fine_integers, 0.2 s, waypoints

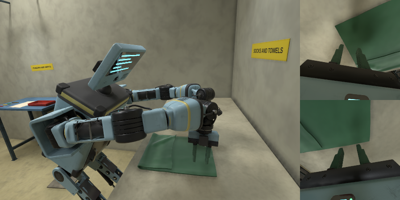R 612 -124 905, -9 -17 -98, 99 3 -10, 37. L 609 131 906, -17 -1 -99, -53 -84 10, 37. Base. Camera 595 -671 1326, -29 92 -28, 96 28 -9
61212,-12382,90515,21366,22133,-2886,3717,60909,13135,90577,29526,-8606,-2495,3706,0,0,0

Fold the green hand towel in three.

63354,-12488,90120,21571,22357,-1715,3717,62824,13073,90137,27550,-14312,-1533,3706,6,12,0
